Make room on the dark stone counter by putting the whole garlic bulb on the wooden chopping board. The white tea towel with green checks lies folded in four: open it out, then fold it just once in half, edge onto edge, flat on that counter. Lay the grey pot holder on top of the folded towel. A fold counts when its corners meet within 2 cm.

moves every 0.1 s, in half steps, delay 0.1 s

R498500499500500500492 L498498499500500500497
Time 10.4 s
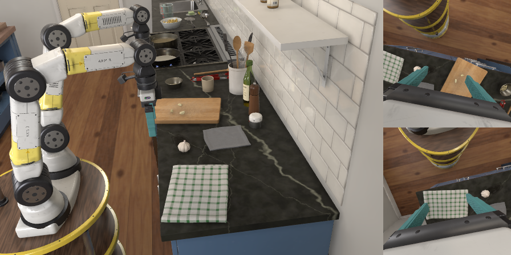C531 R458668525500600500489500599110e379600486 L441665637500600500488500599110e364602593

R518514506500502500500 L509514484
R547536518501504498485 L528538463500500500495
R566552525500506497500 L541552448
R570554527500508497491 L544554445
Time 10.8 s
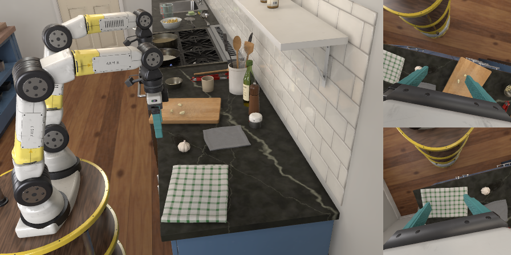C531 R467675529500600500491500600095e388603490 L447672630499600500489500599105e367603592

R570554527501506496500 L540552447501500498497
R570554527501506496493 L540552447501500498494
R570552527501506496500 L541552446
R570554527501506496492 L542552447498500499497
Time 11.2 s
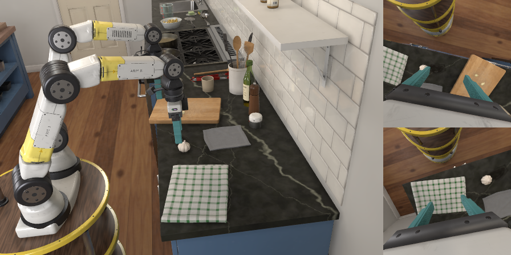C531 R483687535502600500496500600080e402610498 L456684618500600500488500599099e372604592

R568554526501508496500 L542554447
R570554527501508496493 L542554447
R570552527501506496500 L541552446
R570552527500506497492 L541552446501500498495
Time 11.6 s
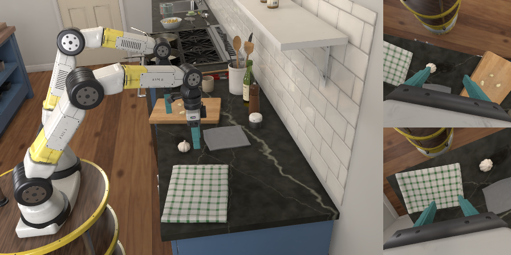C531 R499699541504600499502500600065e416620506 L466697607500600500488500599096e381607591

R570554527500506497500 L541554448
R570554527501506496493 L541554448500502500497
R570552527501506496500 L542552447
R570552527501506496500 L541552446
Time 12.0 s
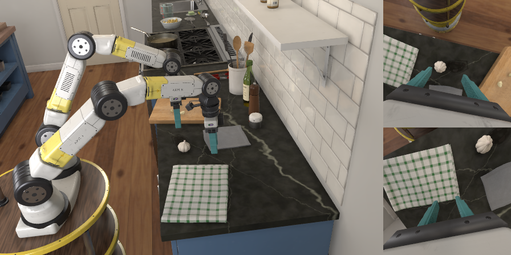C531 R516711548505600499507501600050e430638514 L476709595499600500489500599088e392612589

R548540519502506497500 L530538460
R518518506 L510514483
L498498496
hold
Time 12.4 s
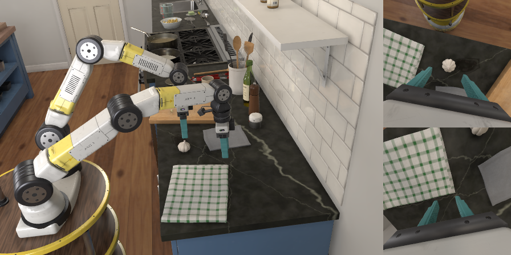C531 R522717550506600500509500600050e436647517 L480714590500600500489500599088e397614588

R498498499
hold
hold
L496498499
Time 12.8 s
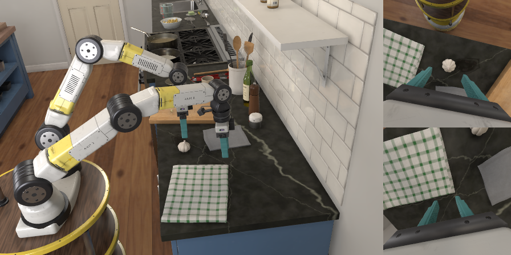C531 R523717550507600500509500600050e436647517 L480714590500600500489500599088e397614588

hold
hold
L497504498
L490536500
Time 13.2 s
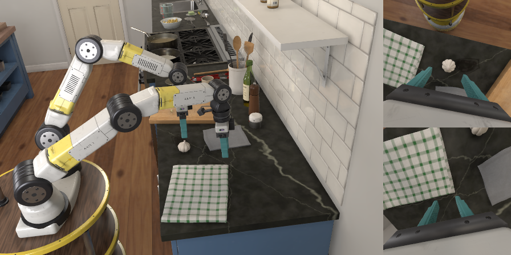C531 R523717550507600500509500600050e436647517 L480714590500600500489500599088e397614588

L485568504
L488574503
L491566498501500498487
L494554498
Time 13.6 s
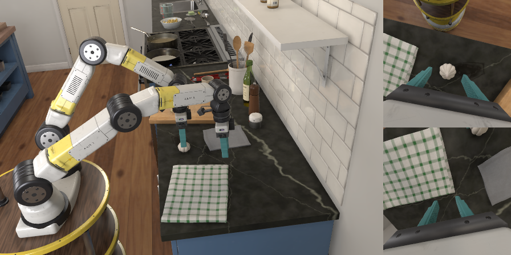C531 R523717550507600500509500600050e436647517 L477728591500600500489500599088e399616589

L497544498
L498526499
hold
hold
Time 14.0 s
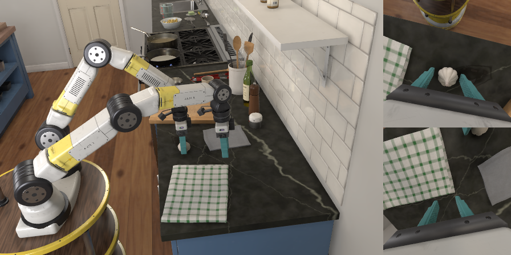C531 R523717550507600500509500600050e436647517 L477736591500600500489500599075e403619589

L498498499500500500460
L498498499500500500460
L498498499500500500460
L498498499500500500490
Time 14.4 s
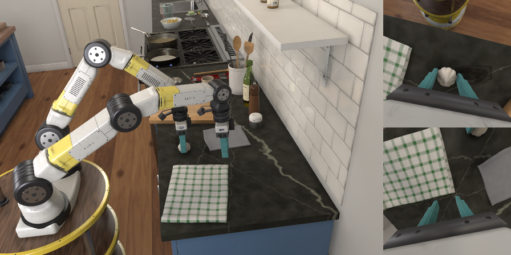C531 R523717550507600500509500600050e436647517 L477736591500600500489500599055e403619589

L498498499500500500490
L498498499500500500490
hold
hold
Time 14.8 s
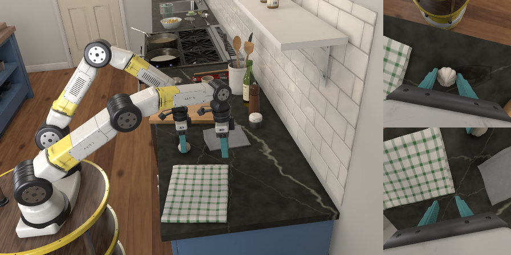C531 R523717550507600500509500600050e436647517 L477736591500600500489500599055e403619589

hold
hold
hold
L497458500
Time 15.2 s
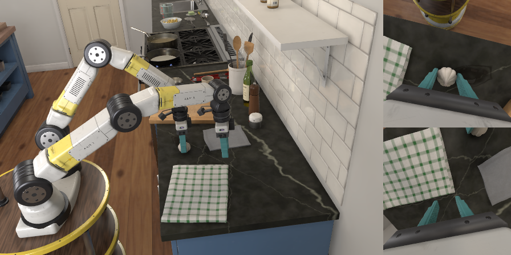C531 R523717550507600500509500600050e436647517 L477736591500600500489500599055e403619589

L499420504
L502422521
L508448543
L515470566
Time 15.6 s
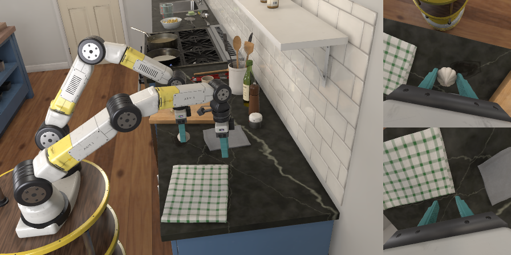C531 R522717550507600500509500600050e436647517 L478723594500600500489500599055e398615589

L518486583
L519494592
L519496592
L521496593
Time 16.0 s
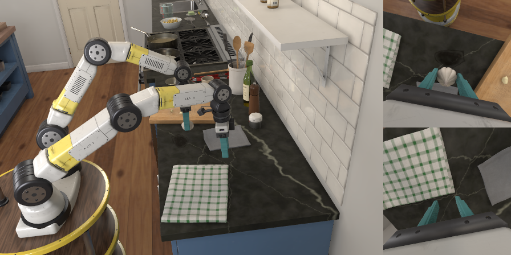C531 R523717550507600500509500600050e436647517 L483720616500600500489500599055e402621598

L521496593
L519498592
L519498592
L521496593
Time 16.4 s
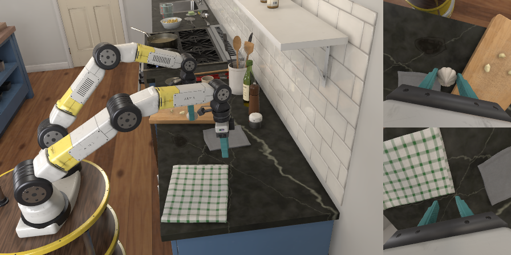C531 R523717550507600500509500600050e436647517 L488719637500600500489500599055e407630606

L520496590
L517502580
L516510569
L511522548
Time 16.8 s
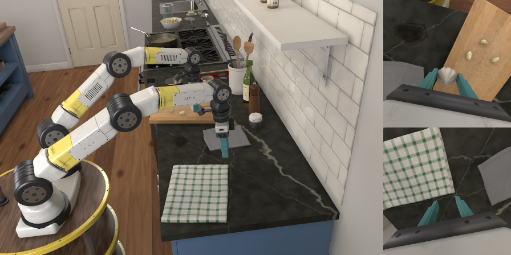C531 R523717550507600500509500600050e436647517 L492720654500600500489500599055e413640613

L504534528
L500542510
L497544500
L497526498
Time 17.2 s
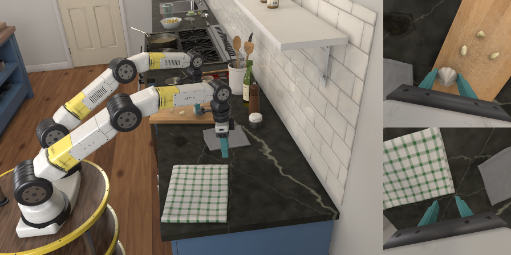C531 R523717550507600500509500600050e436647517 L494728659500600500489500599055e416649617

hold
hold
hold
L500498497
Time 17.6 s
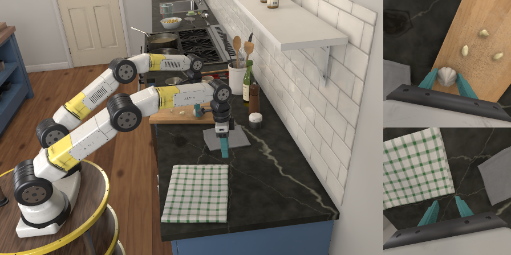C531 R523717550507600500509500600050e436647517 L493731659500600500489500599055e416649617

hold
L498498496500500500523
hold
hold
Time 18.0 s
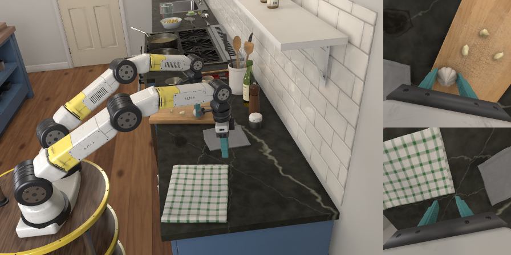C531 R523717550507600500509500600050e436647517 L494731659500600500489500599055e417649617

hold
hold
hold
L497474498
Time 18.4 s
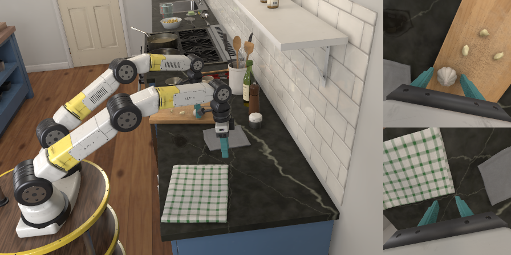C531 R523717550507600500509500600050e436647517 L494731659500600500489500599078e417649617

L497430498501500498500
L498406489
L499412474500502497500
L500436450500506497489
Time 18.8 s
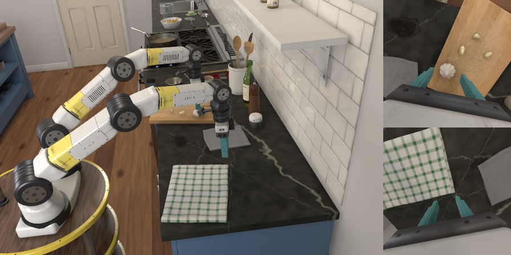C531 R523717550507600500509500600050e436647517 L494714657502600500490500599078e415644614

L501464421500512500500
L504482401500516503480
L505490394500516503500
L506492392499516502481
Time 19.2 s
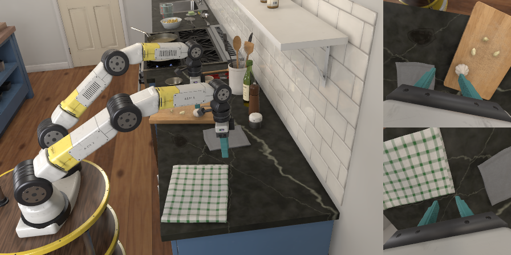C531 R523717550507600500509500600050e436647517 L495709637501600501500499600058e412634605

L506492392499516502500
L502492417500512500500
L500496460500506500500
hold
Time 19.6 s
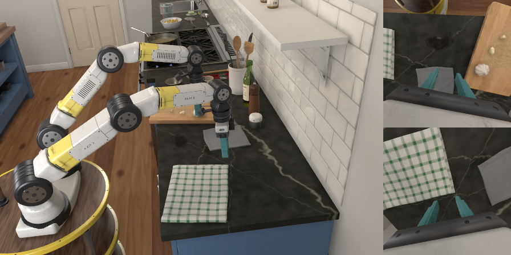C531 R522717550507600500509500600050e436647517 L496708621500600501509499600049e410629599

hold
hold
R484536485499498504500
R472574474501498508500
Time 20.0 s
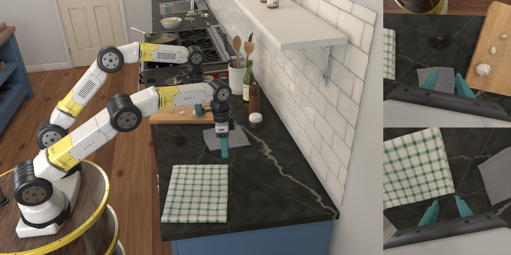C531 R521720549505600499509500600050e436647516 L496708621500600500509500600049e411629599

R473578472501498508500 L497498498
R478564479500498507500
R486548489
R494532495502500501500
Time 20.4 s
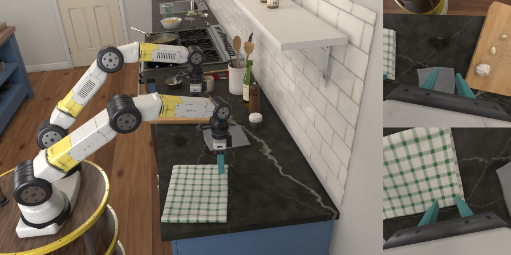C531 R517735545500600500508500600050e437647514 L496708621500600500509500600049e410629599

R497514498
hold
hold
hold
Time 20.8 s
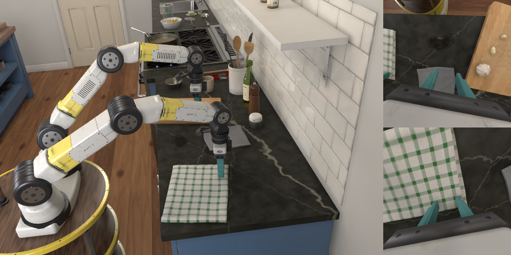C531 R517737545500600500508500600050e437647513 L496708621500600500509500600049e410629599

hold
R497496498
R495496496
hold
